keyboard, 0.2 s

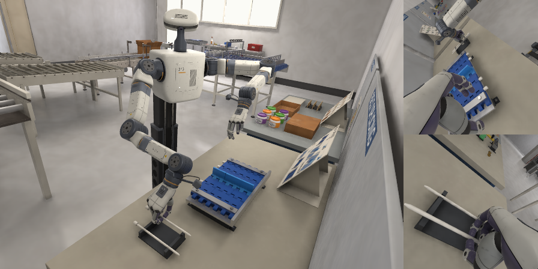R -97 672 616, 0 100 1, -64 1 -77, 0, tips 18 36 106, 20 53 108, 7 44 63, -10 42 57, -22 41 51. L 211 512 1060, 11 99 -7, 57 0 82, 56, tips 15 -11 124, 24 -82 126, 6 -82 125, -10 -40 66, -21 -39 59. Base. Camera 709, 3 44 90, 100 -8 0

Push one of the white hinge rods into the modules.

R> a14 r11 w35 i3 l2 ring 0 2 -1 little 0 1 -1
